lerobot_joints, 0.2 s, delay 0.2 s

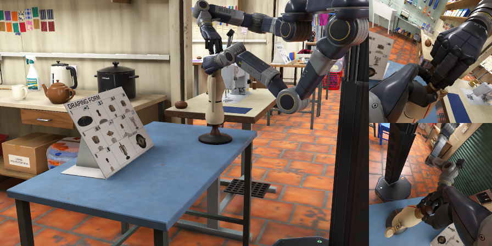R joints 72 96 -78 77 131 -107 -92, 398 -351 389, 0 -1 -100, -29 96 -1, 22, tips 15 28 124, 24 65 125, 7 65 125, -10 40 61, -20 39 55. L joints -53 40 3 78 23 -51 51, 399 -347 344, -30 -86 -42, -94 33 0, 27, tips 15 -24 124, 24 -65 125, 7 -67 125, -10 -43 56, -22 -42 51. Torso joints 606. Base. Camera 710 1389 520, -10 -97 -24, -99 10 -1
{"right_j1.pos": 72.2, "right_j2.pos": 96.0, "right_j3.pos": -78.3, "right_j4.pos": 76.9, "right_j5.pos": 130.8, "right_j6.pos": -106.9, "right_j7.pos": -91.6, "right_grip.pos": 23, "right_thumb_x.pos": 15.1, "right_thumb_y.pos": 28.1, "right_thumb_z.pos": 123.8, "right_index_x.pos": 23.7, "right_index_y.pos": 65.3, "right_index_z.pos": 125.4, "right_middle_x.pos": 6.7, "right_middle_y.pos": 64.6, "right_middle_z.pos": 125.0, "right_ring_x.pos": -9.9, "right_ring_y.pos": 40.2, "right_ring_z.pos": 61.3, "right_little_x.pos": -20.5, "right_little_y.pos": 39.1, "right_little_z.pos": 55.3, "left_j1.pos": -52.8, "left_j2.pos": 39.8, "left_j3.pos": 3.3, "left_j4.pos": 77.9, "left_j5.pos": 22.5, "left_j6.pos": -51.2, "left_j7.pos": 51.1, "left_grip.pos": 28, "left_thumb_x.pos": 14.8, "left_thumb_y.pos": -24.3, "left_thumb_z.pos": 124.4, "left_index_x.pos": 23.9, "left_index_y.pos": -65.1, "left_index_z.pos": 125.4, "left_middle_x.pos": 6.6, "left_middle_y.pos": -66.9, "left_middle_z.pos": 125.3, "left_ring_x.pos": -10.4, "left_ring_y.pos": -43.1, "left_ring_z.pos": 55.6, "left_little_x.pos": -21.9, "left_little_y.pos": -42.0, "left_little_z.pos": 50.5, "t1.pos": 605.8, "forward.pos": 0.0, "left.pos": 0.0, "turn_left.pos": 0.0}

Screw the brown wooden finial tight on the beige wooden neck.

{"right_j1.pos": 89.5, "right_j2.pos": 98.2, "right_j3.pos": -78.8, "right_j4.pos": 94.4, "right_j5.pos": 128.9, "right_j6.pos": -79.0, "right_j7.pos": -55.7, "right_grip.pos": 7, "right_thumb_x.pos": 16.1, "right_thumb_y.pos": 38.6, "right_thumb_z.pos": 120.8, "right_index_x.pos": 22.7, "right_index_y.pos": 59.3, "right_index_z.pos": 123.4, "right_middle_x.pos": 6.1, "right_middle_y.pos": 60.1, "right_middle_z.pos": 123.4, "right_ring_x.pos": -9.9, "right_ring_y.pos": 41.2, "right_ring_z.pos": 57.4, "right_little_x.pos": -20.9, "right_little_y.pos": 40.3, "right_little_z.pos": 52.2, "left_j1.pos": -52.8, "left_j2.pos": 39.5, "left_j3.pos": 3.3, "left_j4.pos": 77.9, "left_j5.pos": 22.7, "left_j6.pos": -50.9, "left_j7.pos": 50.9, "left_grip.pos": 12, "left_thumb_x.pos": 15.2, "left_thumb_y.pos": -46.0, "left_thumb_z.pos": 118.2, "left_index_x.pos": 22.7, "left_index_y.pos": -54.9, "left_index_z.pos": 122.4, "left_middle_x.pos": 5.8, "left_middle_y.pos": -53.8, "left_middle_z.pos": 120.3, "left_ring_x.pos": -10.7, "left_ring_y.pos": -43.4, "left_ring_z.pos": 55.2, "left_little_x.pos": -21.5, "left_little_y.pos": -42.0, "left_little_z.pos": 50.5, "t1.pos": 607.9, "forward.pos": 0.0, "left.pos": 0.0, "turn_left.pos": 0.0}
